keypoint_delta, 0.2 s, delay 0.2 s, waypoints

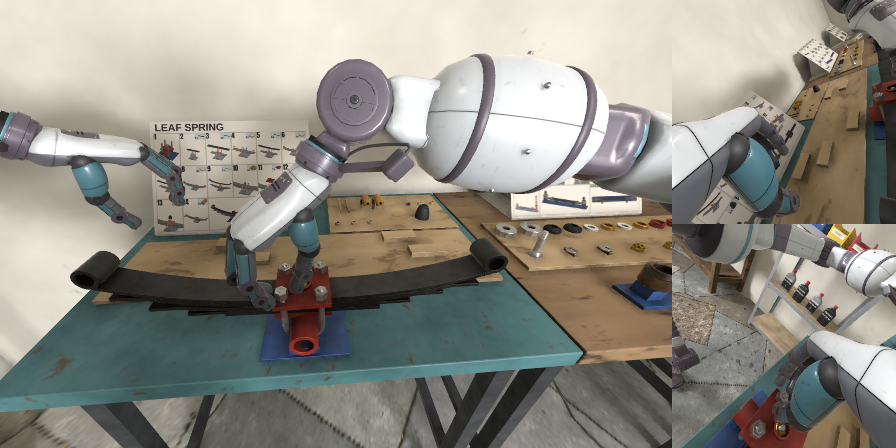R -77 263 265, 0 100 1, -91 0 -40, 22, tips 21 37 153, 34 79 155, 9 79 154. L -335 219 425, 18 97 18, -69 26 -68, 57, tips 21 -19 153, 30 -97 155, 6 -96 155. Base. Head -4 31. Camera 388, 0 52 86, 100 0 0

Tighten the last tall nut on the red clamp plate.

R498500501476501524526501470t500500500i500500499m500500500 L500499500503499503497501497t500500500i500499500m500500500 B500500500
